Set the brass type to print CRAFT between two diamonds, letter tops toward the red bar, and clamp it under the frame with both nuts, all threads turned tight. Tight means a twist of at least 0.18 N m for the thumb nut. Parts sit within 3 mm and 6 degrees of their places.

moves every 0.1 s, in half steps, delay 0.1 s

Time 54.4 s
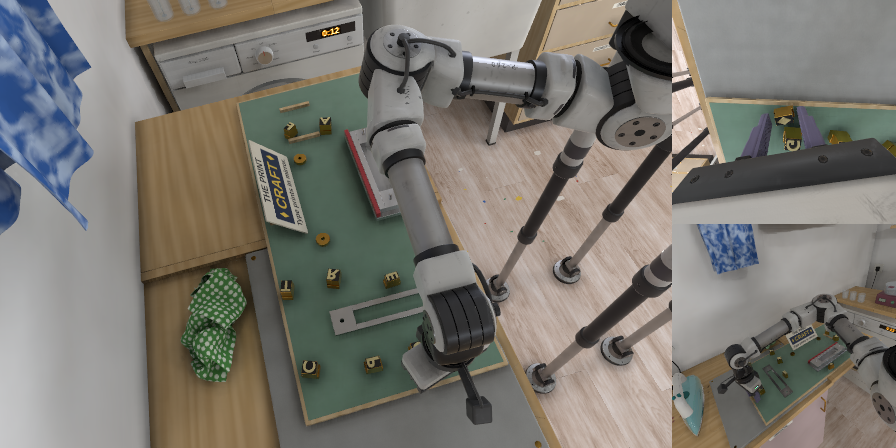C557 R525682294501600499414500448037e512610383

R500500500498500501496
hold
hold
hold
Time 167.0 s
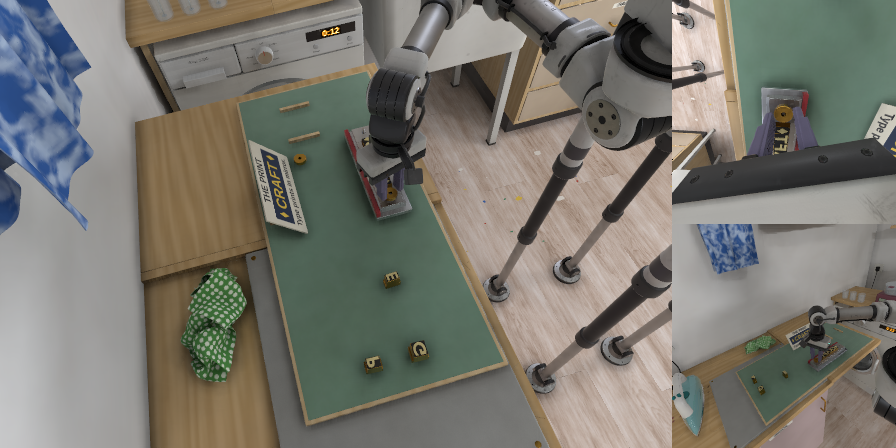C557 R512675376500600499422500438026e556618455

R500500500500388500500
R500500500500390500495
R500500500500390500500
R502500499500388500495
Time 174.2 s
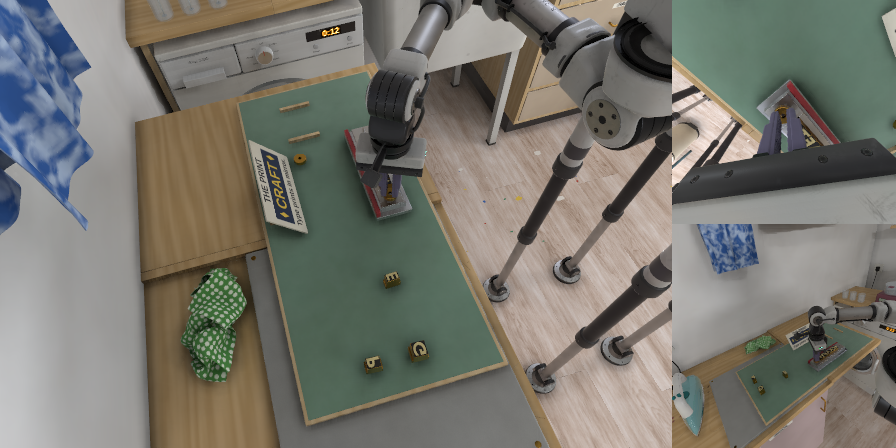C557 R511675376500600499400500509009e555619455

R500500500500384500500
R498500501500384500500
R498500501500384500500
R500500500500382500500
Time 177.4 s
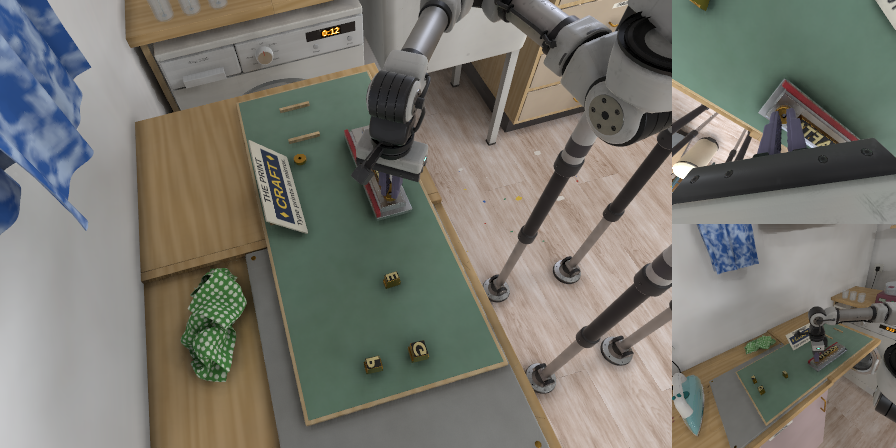C557 R511676376499600499413500548009e555619455

R499506498500620500500
R499506498500620500500
R499506498500620500500
R499506498500620500500
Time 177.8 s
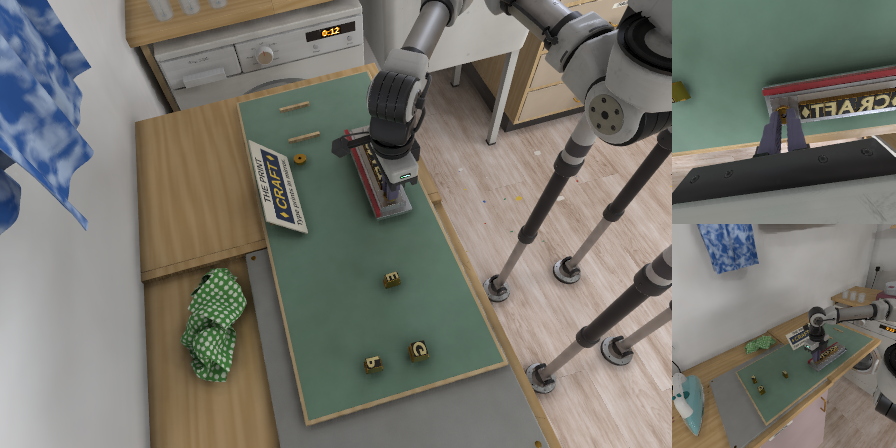C557 R511676376499600500477500597009e556615455

R500506500500622500500
R500506500500622500500
R500506500500620500500
R500506500500620500500
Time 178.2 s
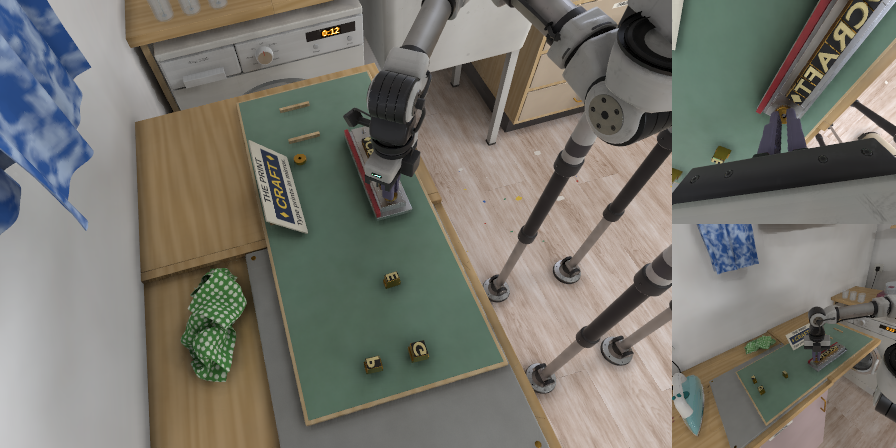C557 R511676376499600501557500582009e556609454

R500506500500620500500
R500506500500620500500
R500506500500612500500
R500506500500574500500
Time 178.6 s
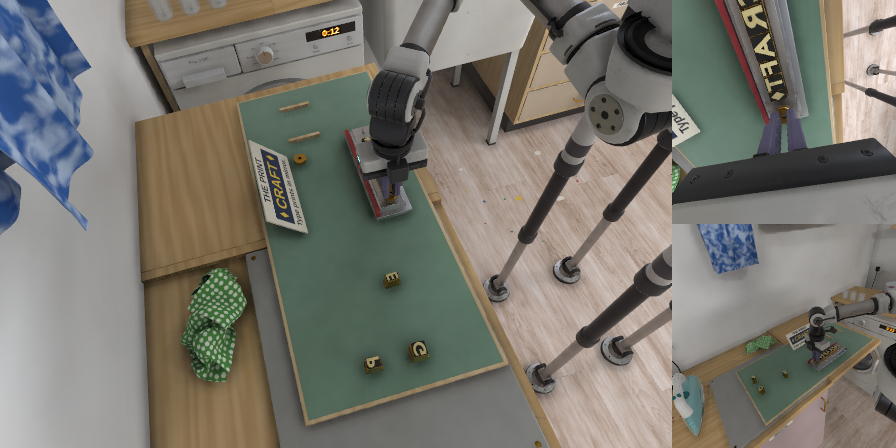C557 R512676376500600501599500513010e557603453

R500504500500532500500
hold
hold
R500500500
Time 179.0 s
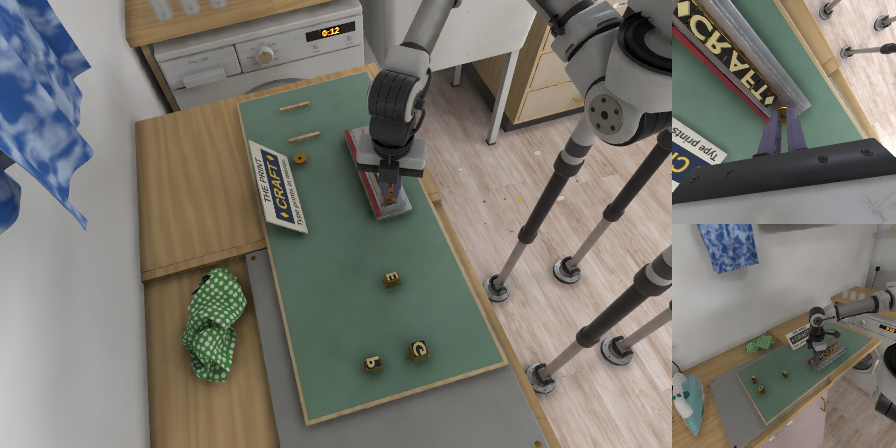C557 R512676376500600501598500481010e557601452

R500496500500494500500
R498494501500454500500
R498498501500412500500
R498500501500388500500
R500502500500384500500
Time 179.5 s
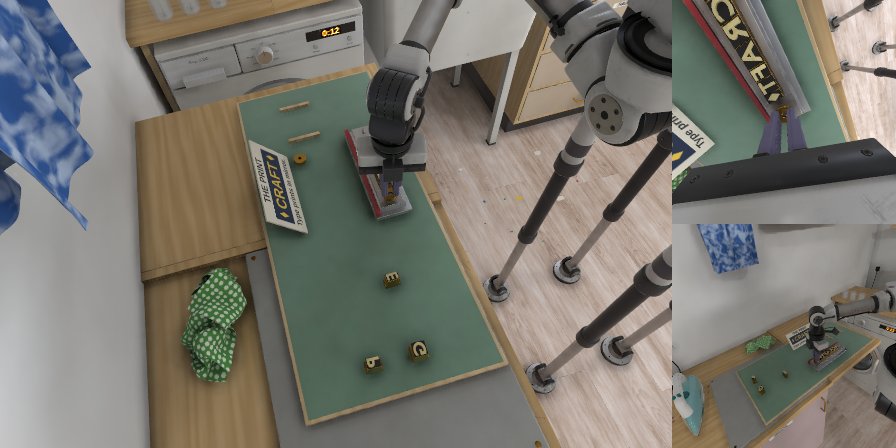C557 R512675377500600501599500511009e557602453

R500500500500382500500e496532508
R500502500500382500500
R500500500500382500500
R500500500500384500500
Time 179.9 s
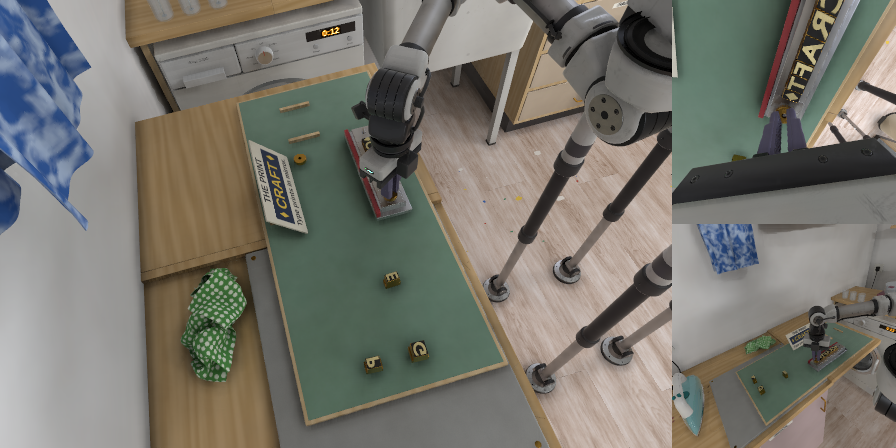C557 R511675377499600501559500581009e557609454

R500500500500384500500
R499502498500382500500
R500500500500382500500e496528501
R500500500500382500500
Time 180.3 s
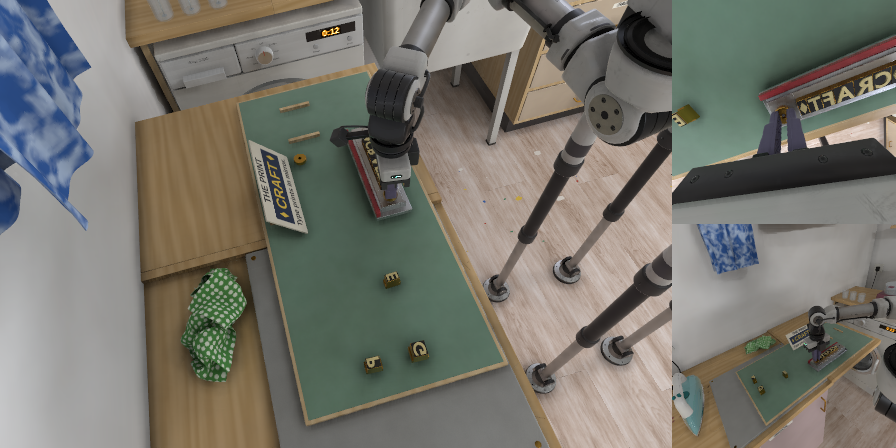C557 R511675376499600500480500598009e556613455

R500500500500382500500
R501500497500382500500
R502500499500384500500
R500500500500384500500
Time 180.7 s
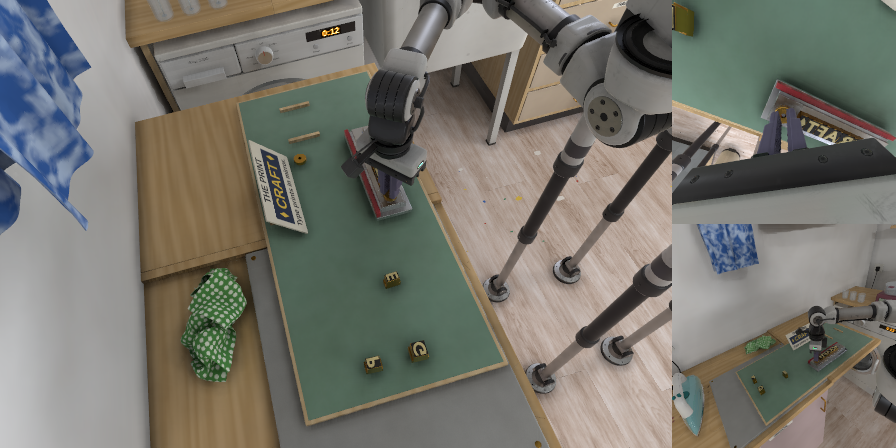C557 R511675376500600499414500550009e555618455

R500500500500382500500
R499500498500382500500
R500500500500382500500
R500500500500382500500
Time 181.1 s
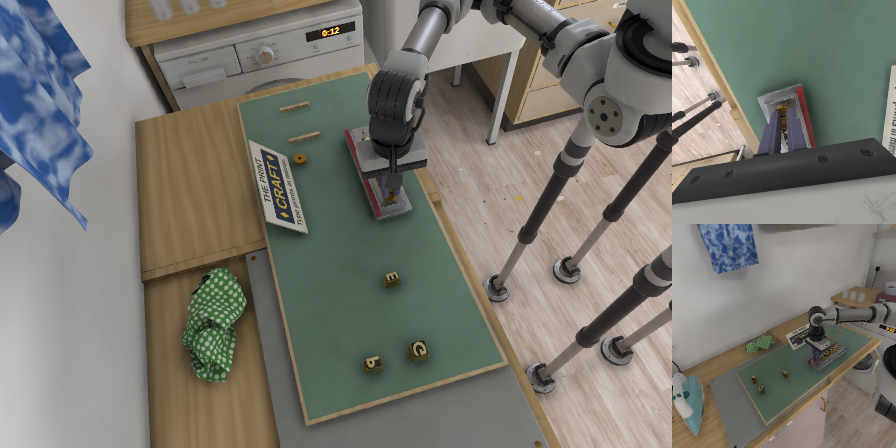C557 R511675376500600499405500470009e555621455

R502500499500382500500
R500500500500384500500
R500502500500384500500
R500502500500382500500
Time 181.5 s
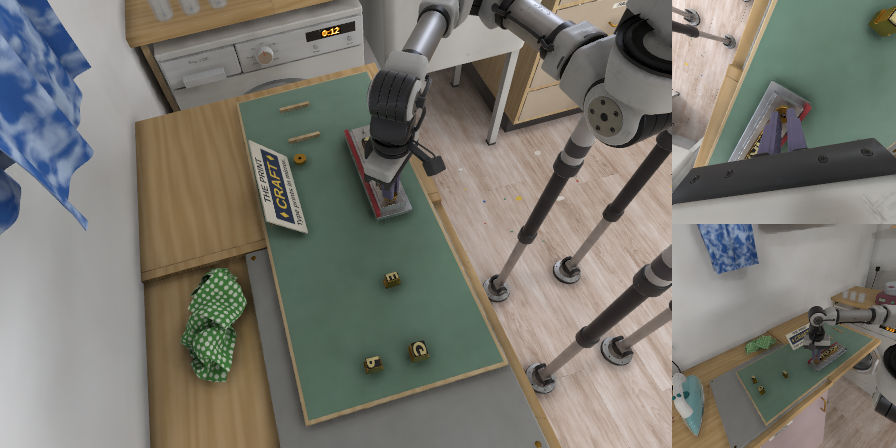C557 R512675376501600499458500409009e554624455

R500500500500382500500
R500500500500382500500
R500500500500384500500
R500502500500390500500
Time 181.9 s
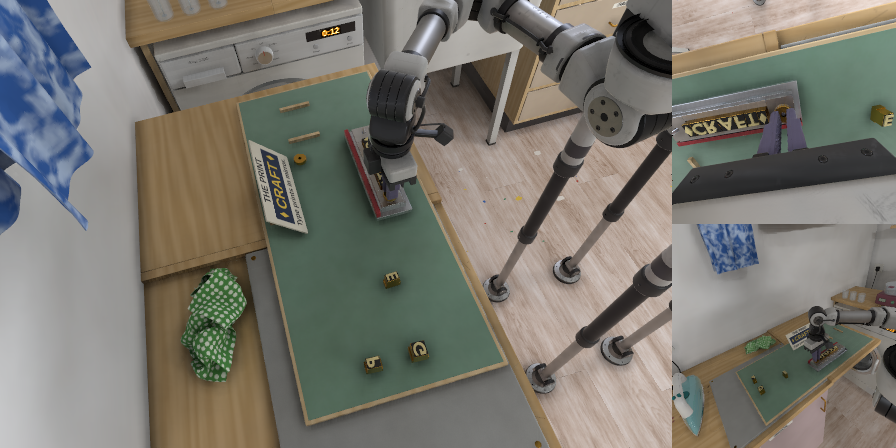C557 R512675376501600500539500408009e554627455

R500506500502428499500
R501510502
R501510502500496500500
hold
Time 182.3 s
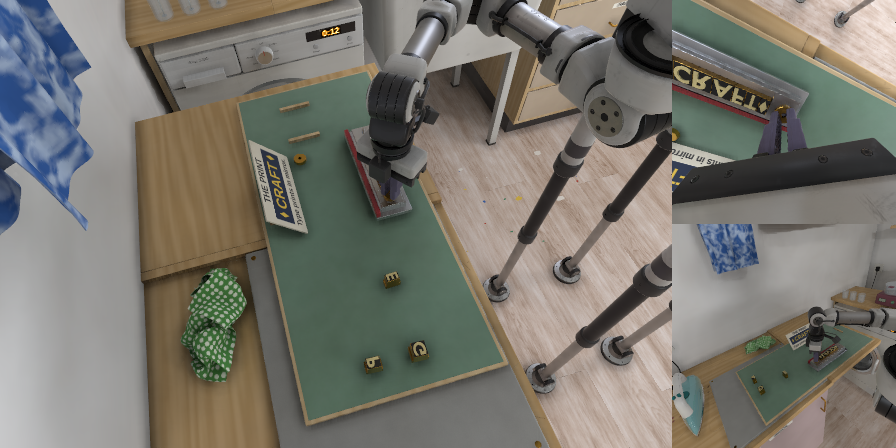C557 R512676376501600501580500440009e554628455

hold
R501510502502548499500e500506500
R501510502500594500500
R501510502500618500500
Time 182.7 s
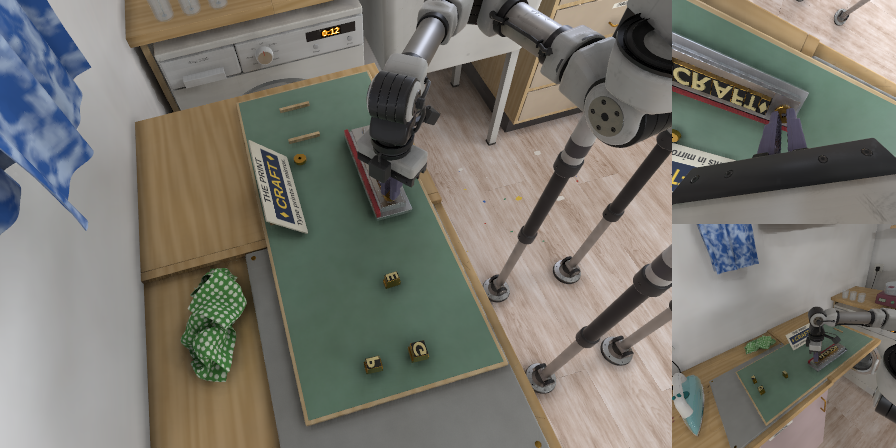C557 R512676376501600501574500432009e554629455

R500510500499620498500
R500510500499620498500
R502508499500620500500
R502508499500620500500
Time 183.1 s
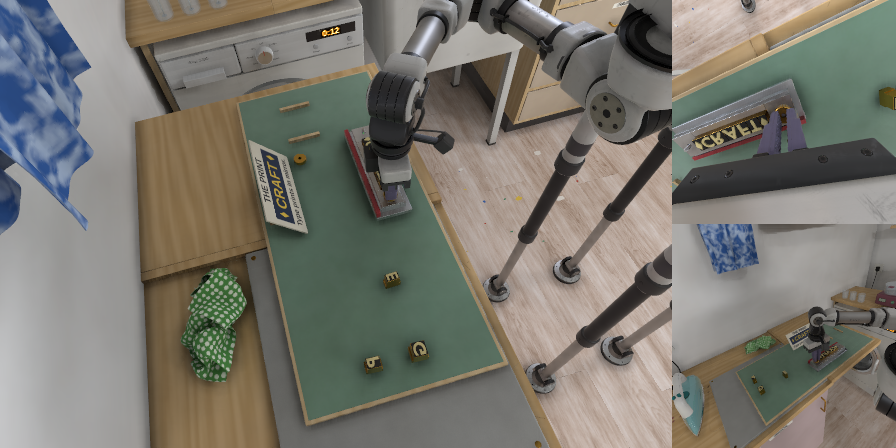C557 R512676376501600500500500400010e554627455

R502508499499620498500
R502508499499620498500e503498503
R502506499500620500500
R501506497500620500500
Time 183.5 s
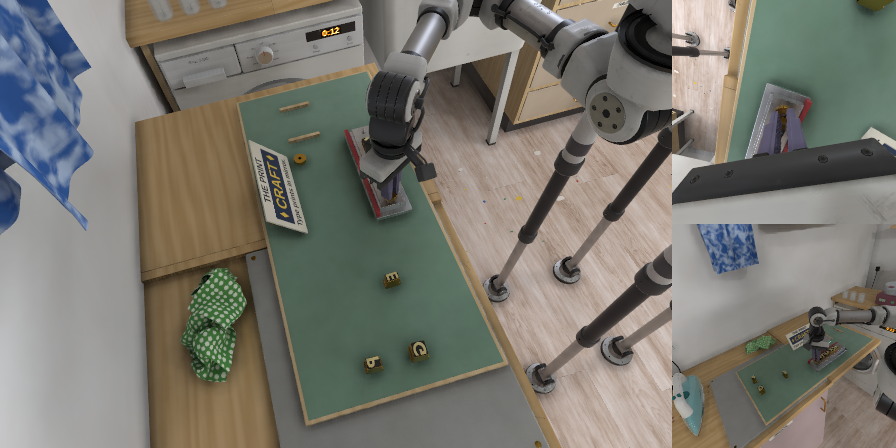C557 R512676376501600499426500433009e554625455

R501506497500620500500
R499506498500620500500
R499506498500620500500e500494500
R499506498500620500500
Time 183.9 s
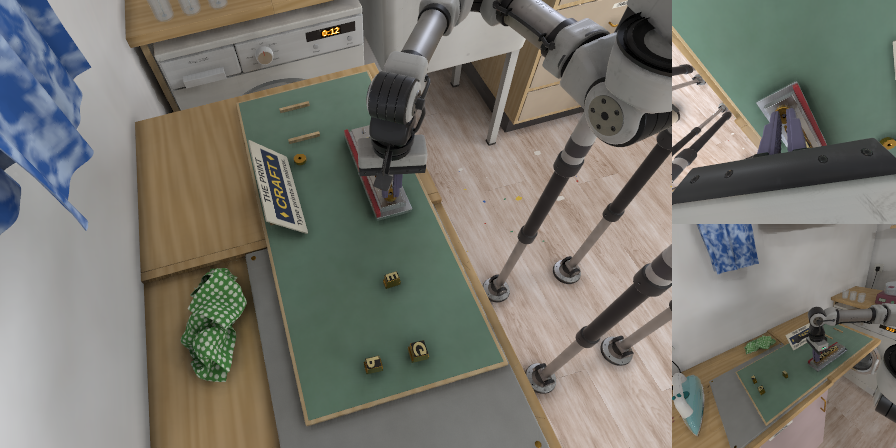C557 R512676376500600499400500509009e555621455

R499506498498620501500
R499508498500620500500
R499506498500620500500
R499506498500620500500
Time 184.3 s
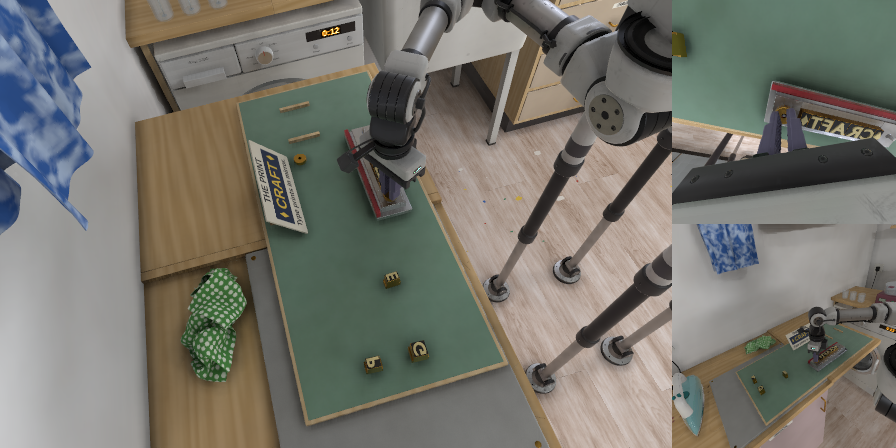C557 R511676376499600500440500580010e555619455

R499506498500620500500e503490501
R499506498500620500500
R499506498500620500500
R499506498500620500500
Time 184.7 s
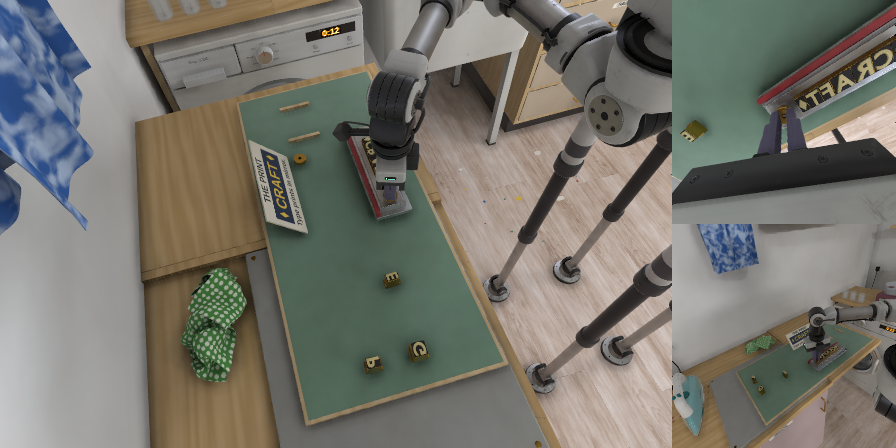C557 R511676376499600500519500598009e556616455

R499506498500620500500
R499506498500620500500e499486498
R499508498500618500500
R499506498500618500500
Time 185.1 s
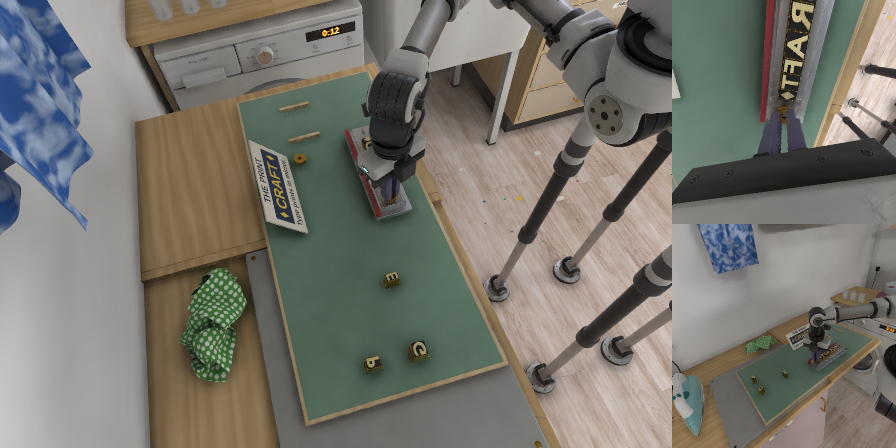C557 R512676376500600501586500551009e556611454

R499506498500612500500
R499506498500574500500
R499506498500532500500
hold
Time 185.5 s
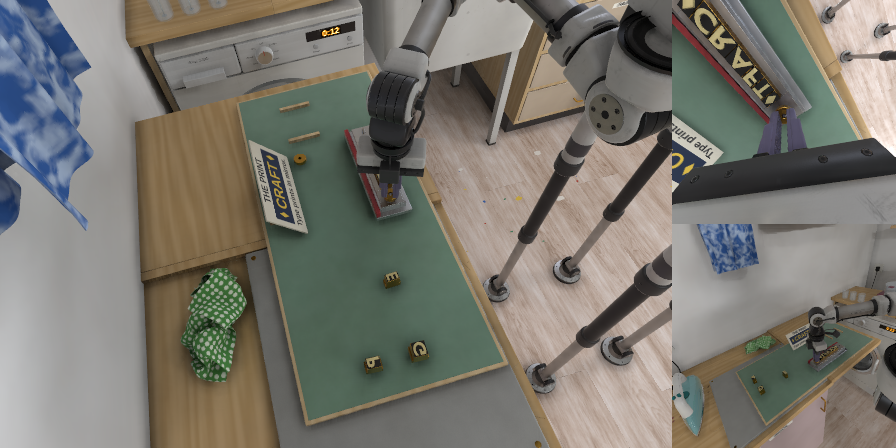C557 R512676376500600501599500483009e556607454

hold
R499500498
R500496500498492501500
R500494500500454500500
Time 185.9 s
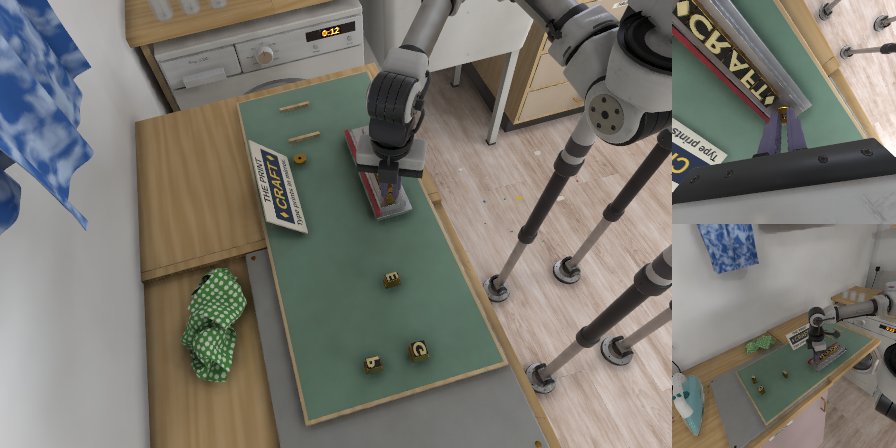C557 R512676376500600501598500481009e556607454

R501496502500412500500
R498500501500388500500e496530506
R498502501500384500500
R499502498500382500500
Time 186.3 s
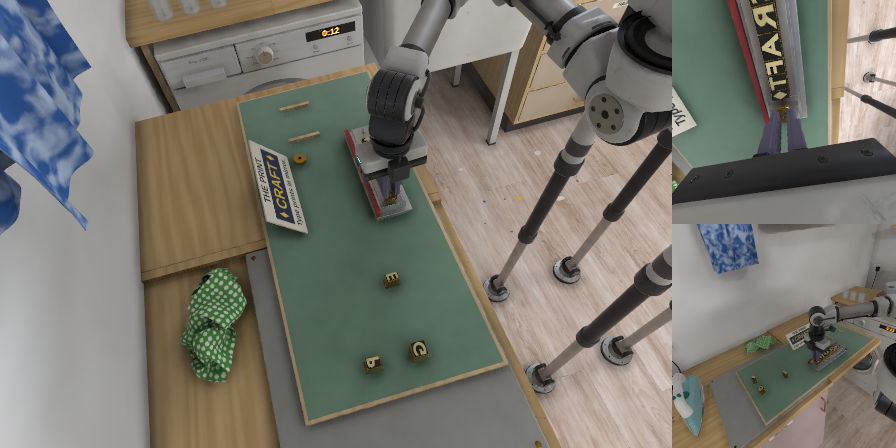C557 R511675377500600501591500541009e556610454

R502502499500382500500
R502500499500382500500e499526503
R500500500500384500500
R500500500500384500500
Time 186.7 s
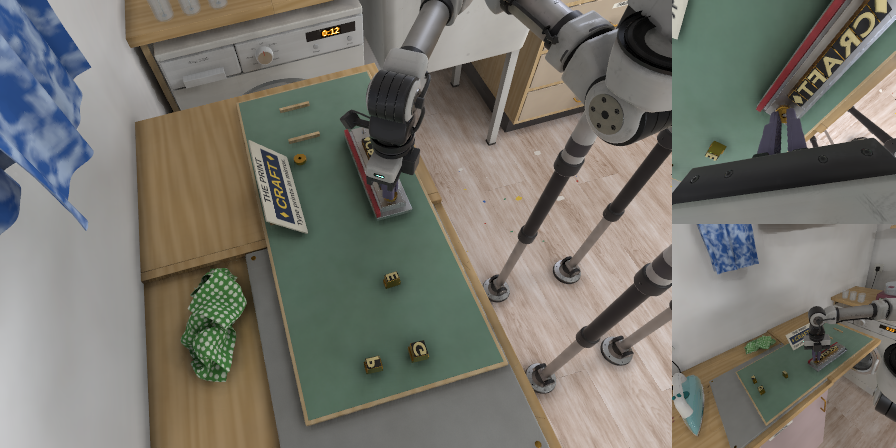C557 R511676376499600500531500595009e556615455

R500500500500382500500
R502502499500382500500
R499500498500382500500
R500500500500382500500
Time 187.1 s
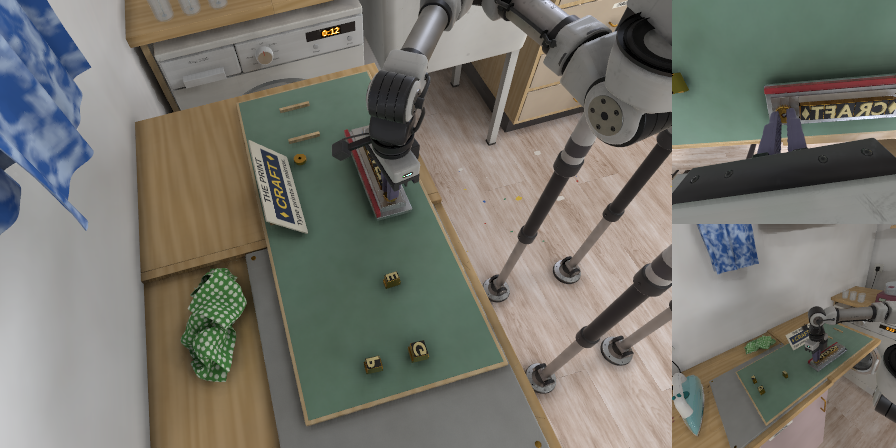C557 R511676376499600500450500587009e555619455

R501500502500382500500
R501500502500384500500e498522501
R500500500500384500500
R499500498500382500500
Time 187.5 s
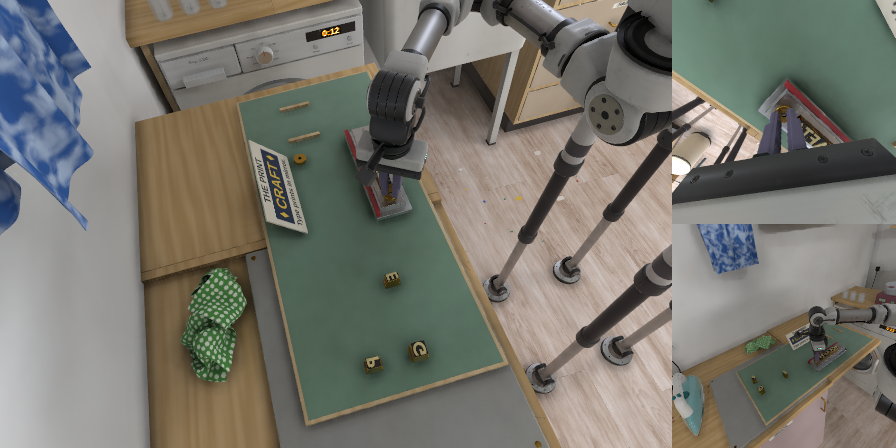C557 R511675376500600499402500522009e555622455

R500502500500382500500
R498500501500382500500e501518502
R499500503500382500500
R500498500500382500500
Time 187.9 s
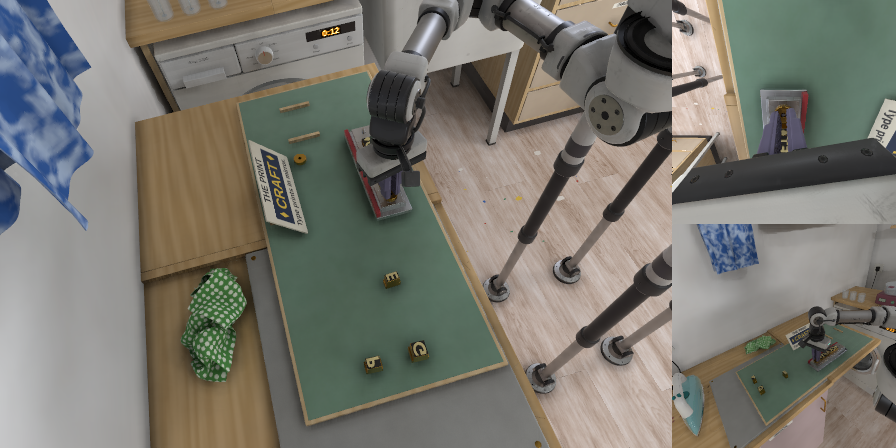C557 R512676376500600499419500442009e555625455

R499496498500384500500
R501500497500384500500
R500502500500382500500
R500502500502382499500
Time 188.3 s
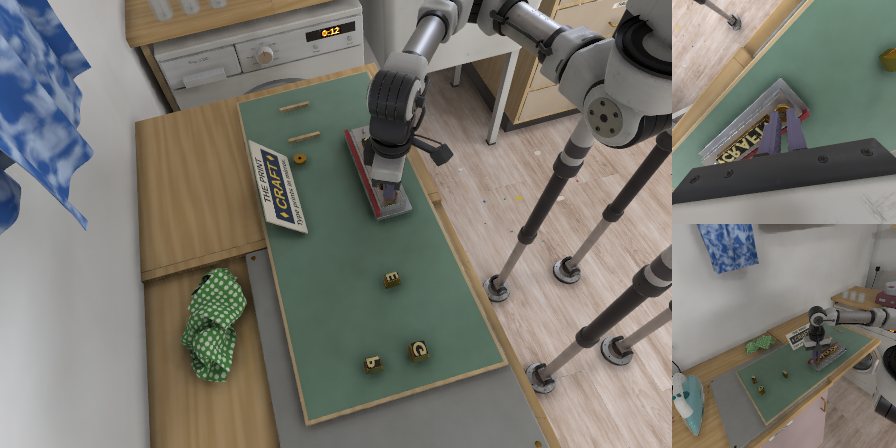C557 R512675376501600499488499401009e554628455

R500502500502382499500
R499500498500382500500
R500500500500390500500
R500504500500430500500
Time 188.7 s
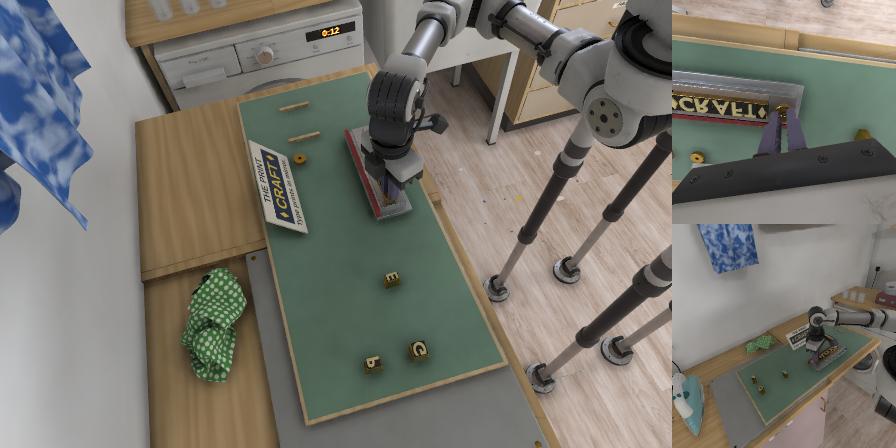C557 R512675376501600500566500424009e554630455

R500510500500472500500
hold
R500506500
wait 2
R500506500500546500500
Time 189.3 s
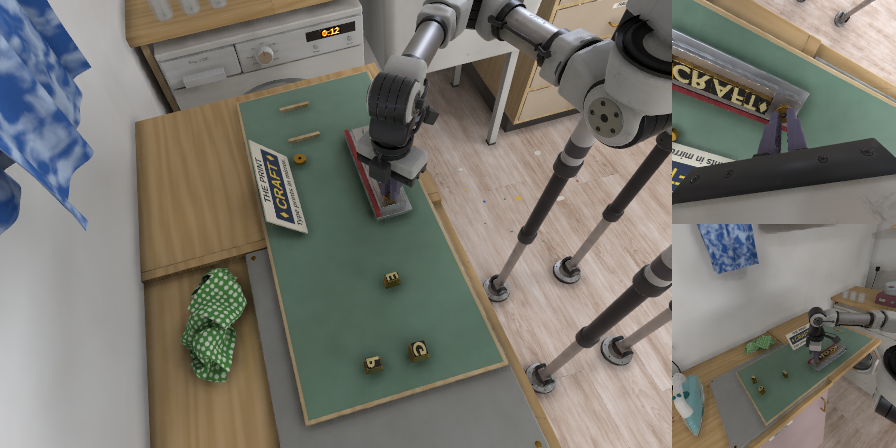C557 R512676376501600501580500440009e554631455

R500506500500594500500
R500506500500618500500
R502506499500620500500
R502506499500620500500
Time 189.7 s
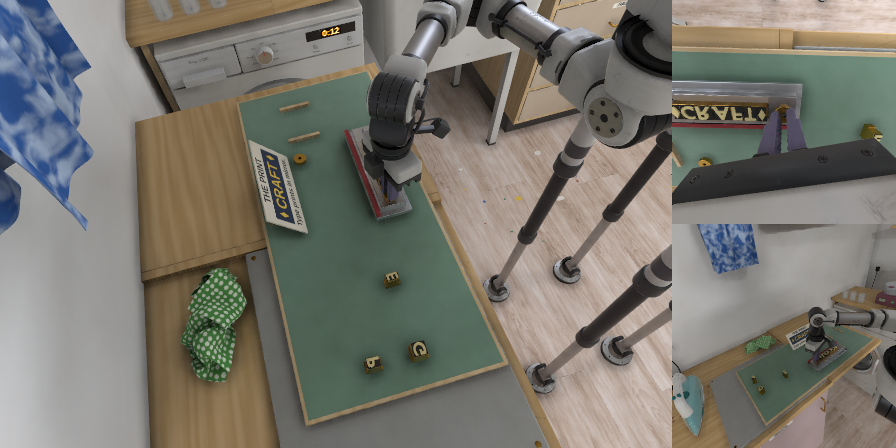C557 R512676376501600500541500409009e554629455

R502506499500620500500e501496502
R502506499500620500500
R502506499500620500500
R500506500498620501500
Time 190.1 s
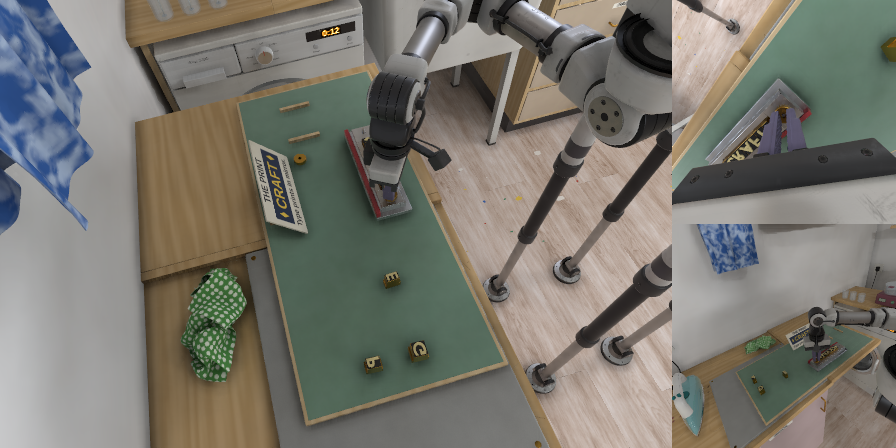C557 R512676376500600500460500408009e554627455

R499506498498620501500
R500508500499620498500
R500508500499620498500
R499508498500620500500
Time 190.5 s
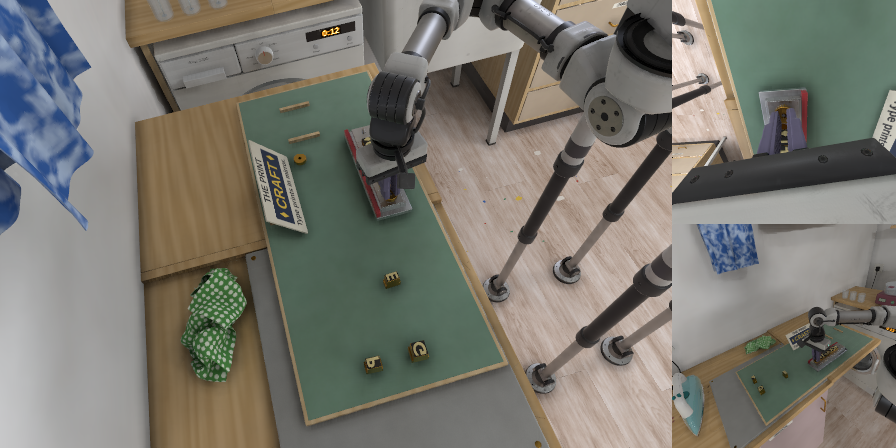C557 R512676376500600499405500468010e555624455

R499508498500620500500
R499506498500620500500e499492498
R499506498500620500500
R497506499500618500500
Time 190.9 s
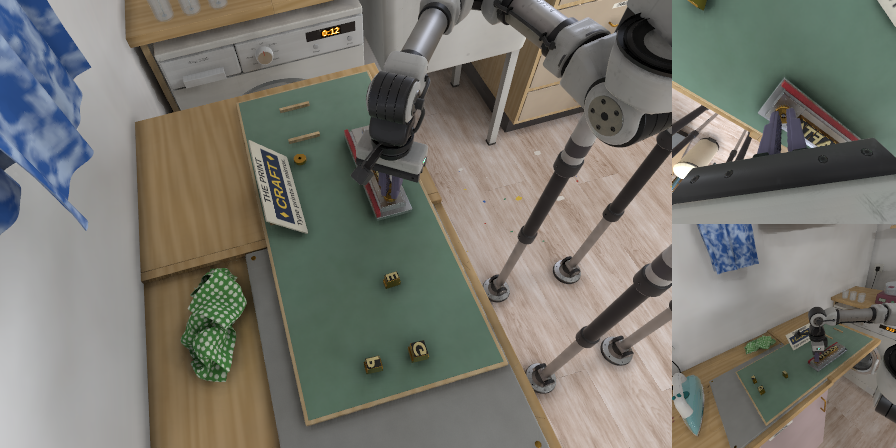C557 R511676376499600499413500549009e555621455

R497506499500618500500
R497506497500620500500
R499506498500620500500
R500506500500620500500
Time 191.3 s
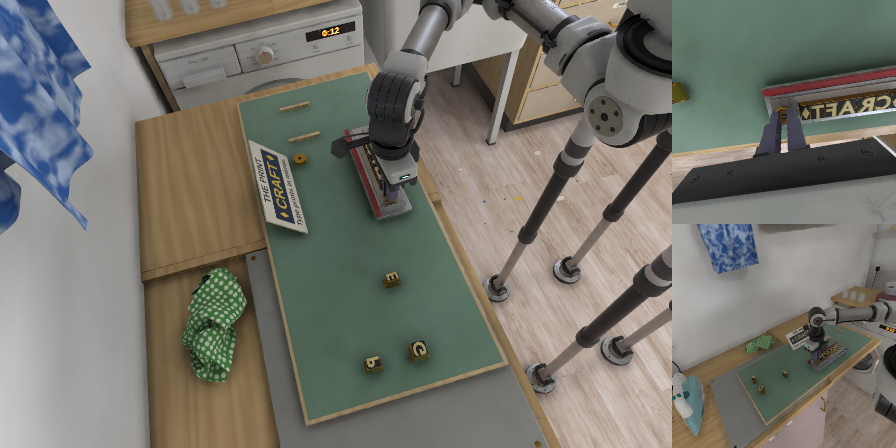C557 R511676376499600500477500597009e555617455

R500506500500620500500e502486499
R500506500500620500500
R501506497500620500500
R501506497500620500500
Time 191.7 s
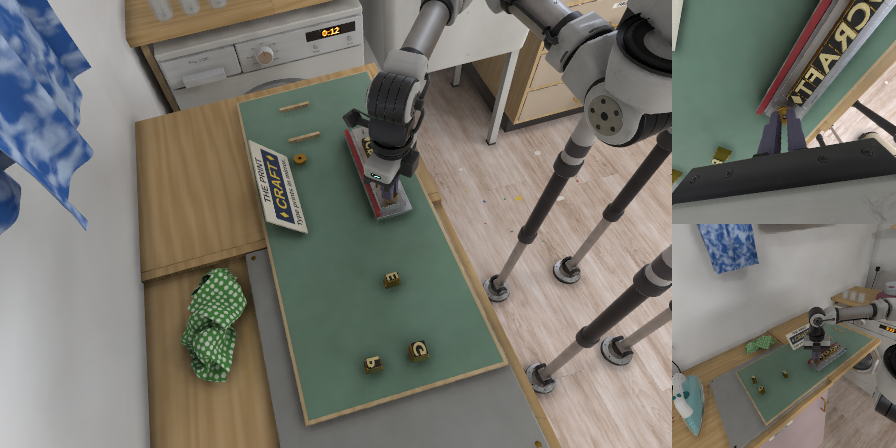C557 R511676376499600501557500582010e556614455

R501506497500618500500
R501506497500618500500
R499506498500612500500
R499506498498574501500
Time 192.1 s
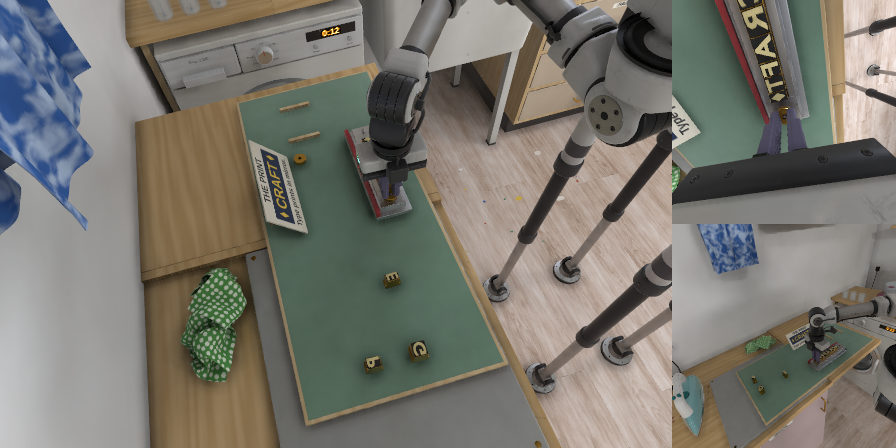C557 R512676377500600502599500513010e556608454

hold
hold
R499506498500502500500
hold
hold
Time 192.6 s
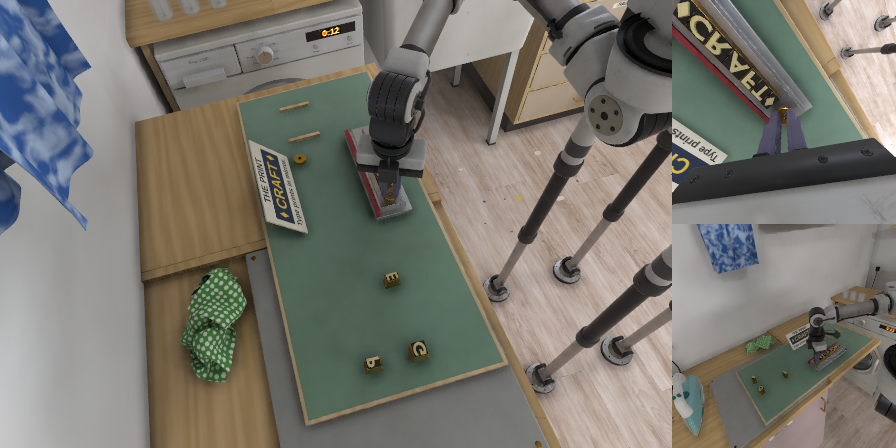C557 R512676377500600501598500480010e557606453

R499500496
R499496496500492500500
R499496498500454500500e501518504
R501496502500412500500
R503498501500390500500
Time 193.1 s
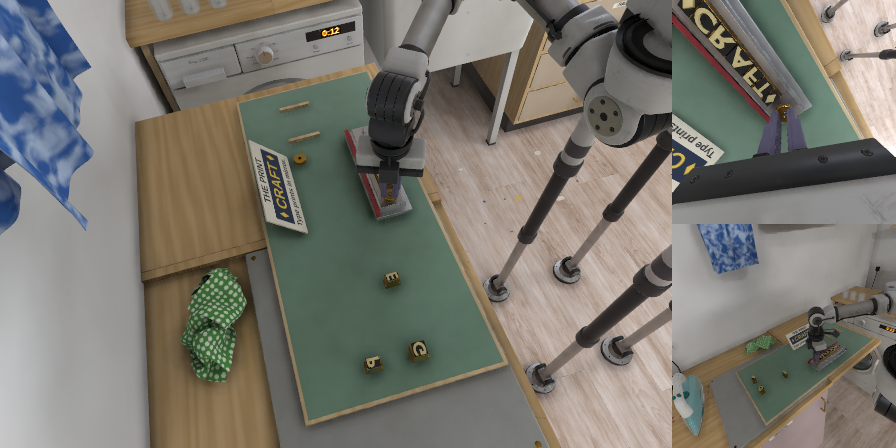C557 R512676376500600501600500493009e557606453

R500498500500384500500
R502502499500384500500
R500502500500384500500
R500500500500384500500
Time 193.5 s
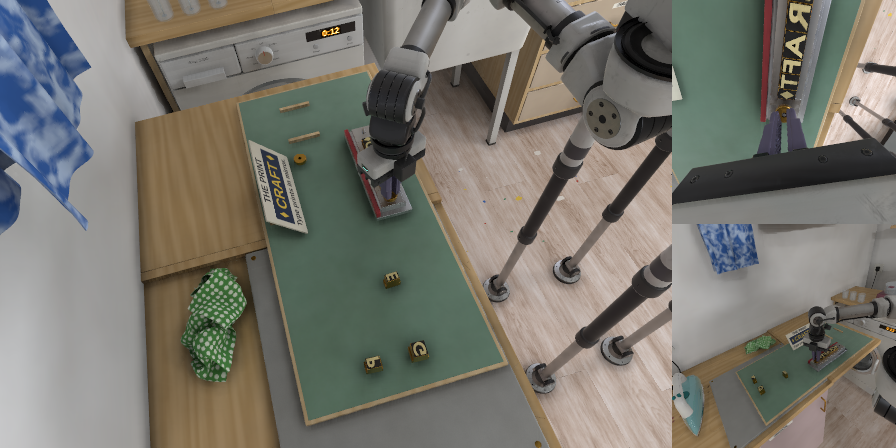C557 R511676376499600501575500566009e556612454

R499500498500382500500
R499500498500382500500e494528502
R502502499500384500500
R502502499500384500500
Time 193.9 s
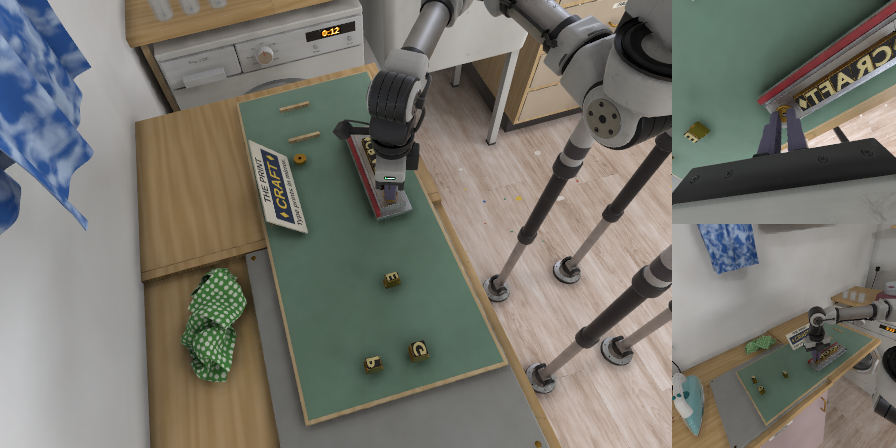C557 R511676376499600500501500600009e556617455

R500500500500384500500
R497500499500382500500
R498500501500384500500
R500500500500384500500
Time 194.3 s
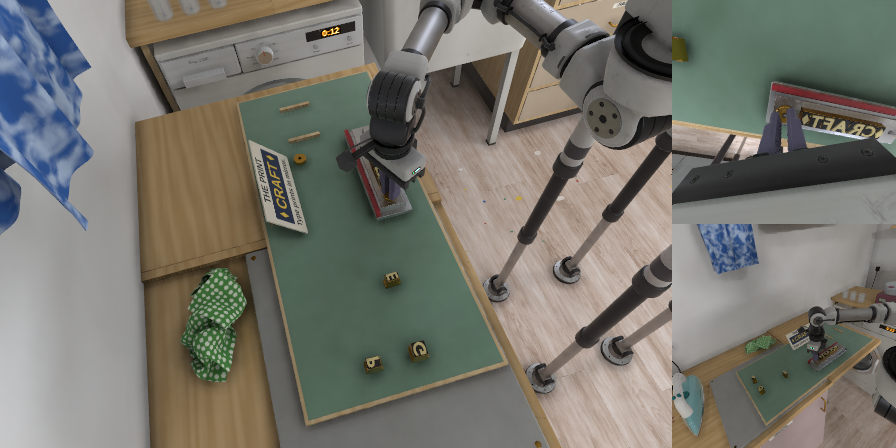C557 R511676376499600499427500569009e555621455

R500500500500384500500
R500500500500382500500
R500500500500382500500
R500500500500384500500e498522501
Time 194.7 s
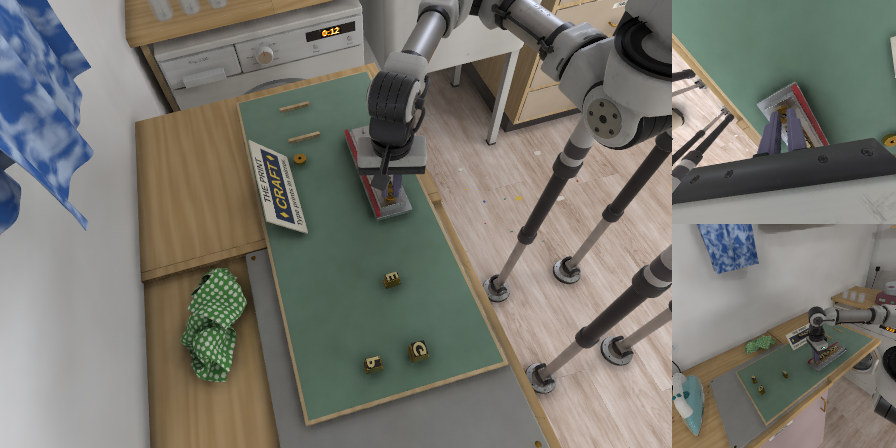C557 R511676375500600499400500493009e554624455

R500500500500384500500
R500500500500384500500
R500500500500384500500
R500500500500384500500
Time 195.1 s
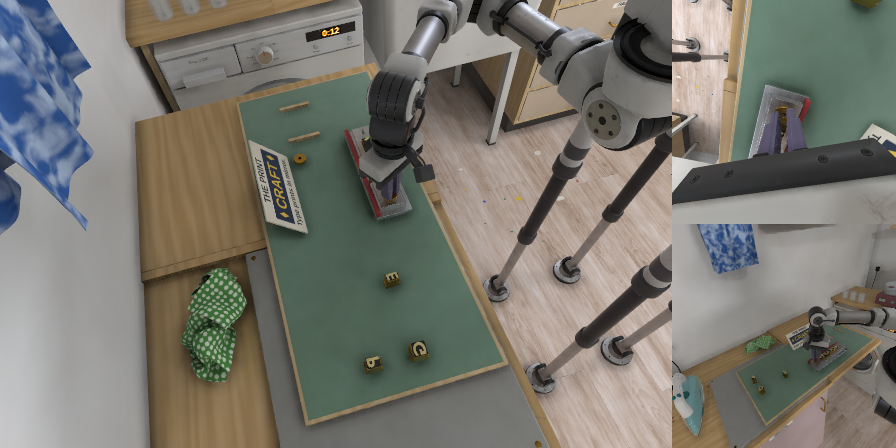C557 R512676375501600499438500422009e554628455

R500500500500382500500
R500500500500382500500e500490500
R500500500500384500500
R500500500500384500500
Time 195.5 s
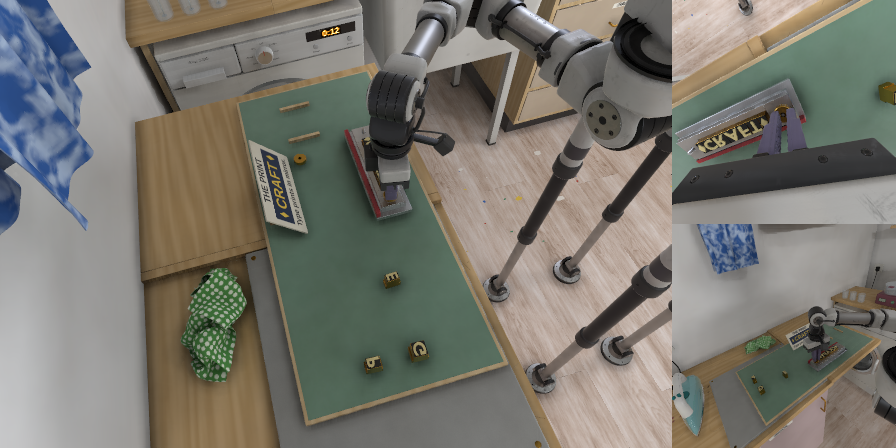C557 R512676376501600500516499401009e554629455

R502504499500390500500
R500506500500430500500e501494502
R500508500500472500500
hold
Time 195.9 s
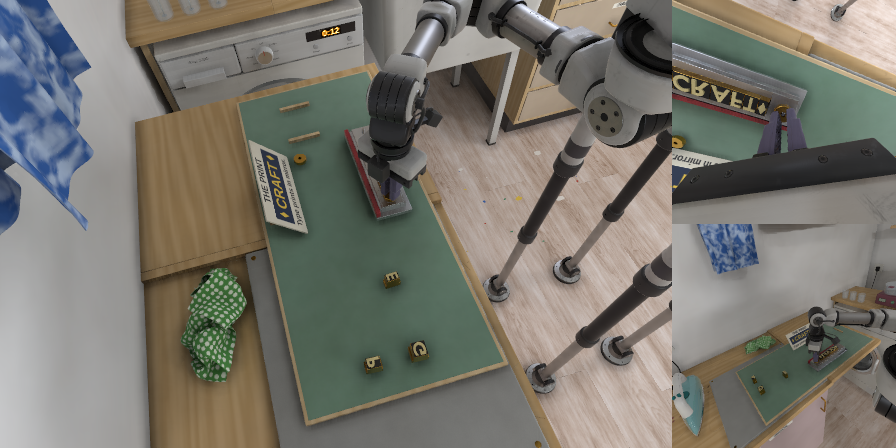C557 R512676376501600500576499435009e554629455

hold
R500504500500544500500
R498504501500590500500
R499504503500612500500
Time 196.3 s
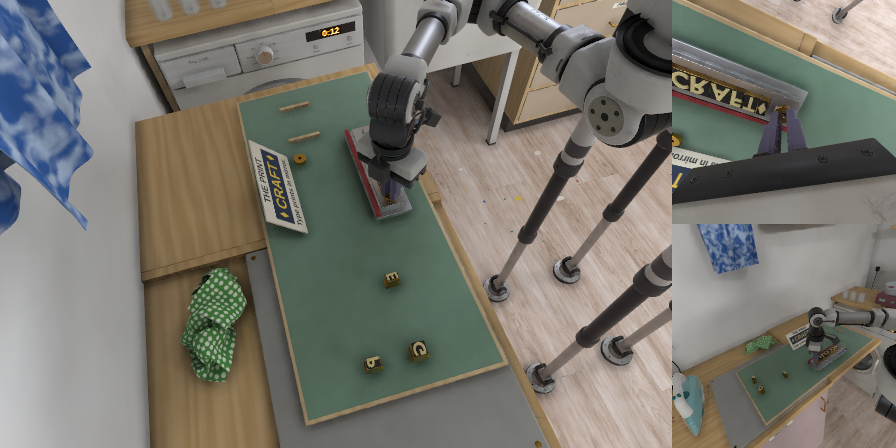C557 R512676376501600500572500430009e554628455

R501504502500614500500
R503504501500614500500
R502506499500614500500
R499506498500614500500
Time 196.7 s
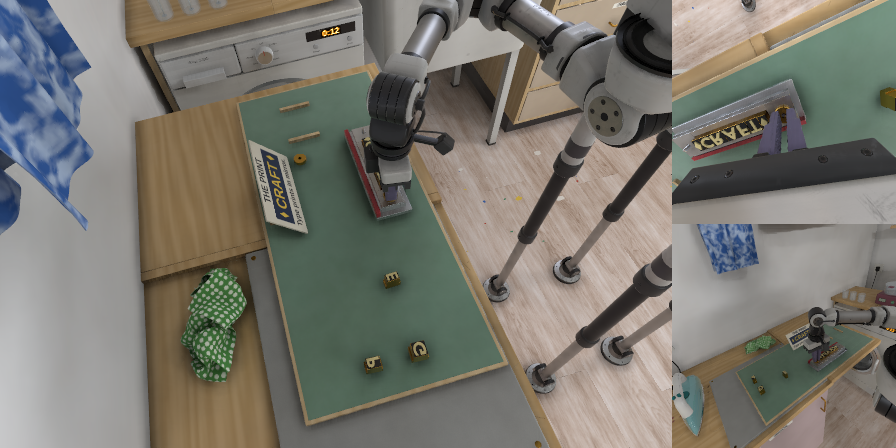C557 R512676376501600500501500400009e555625455

R499506498499614498500
R499506498500614500500e500496500
R499506498500614500500
R498508501500614500500
